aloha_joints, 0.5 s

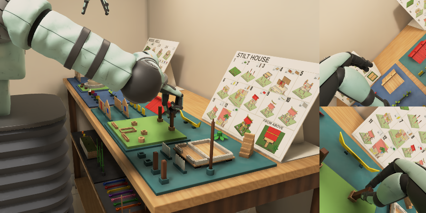R joints 58 27 -63 95 54 -102 109, 514 -43 79, 1 -2 -100, 100 -8 1, 1, tips 13 27 105, 14 45 106, 5 37 59. L joints -12 98 47 115 125 -98 58, 375 417 410, 0 0 -100, -100 0 0, 81, tips 13 10 103, 18 -89 104, 3 -90 105. Torso joints 304. Base. Camera 77 -902 388, 40 87 -28, 91 -41 0
[-0.208, 1.709, 0.821, 2.008, 2.175, -1.719, 1.019, 1.00, 0.013, 0.010, 0.103, 0.018, -0.089, 0.104, 0.003, -0.090, 0.105, 1.005, 0.477, -1.098, 1.651, 0.951, -1.785, 1.900, 0.01, 0.013, 0.027, 0.105, 0.014, 0.045, 0.106, 0.005, 0.037, 0.059, 0.304, 0.000, 0.000, 0.000]

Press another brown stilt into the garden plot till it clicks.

[-0.208, 1.708, 0.821, 2.008, 2.175, -1.720, 1.019, 1.00, 0.013, 0.010, 0.103, 0.018, -0.089, 0.104, 0.003, -0.090, 0.105, 1.008, 0.482, -1.089, 1.665, 0.966, -1.804, 1.906, 0.00, 0.015, 0.048, 0.097, 0.018, 0.025, 0.097, 0.005, 0.037, 0.054, 0.304, 0.000, 0.000, 0.000]
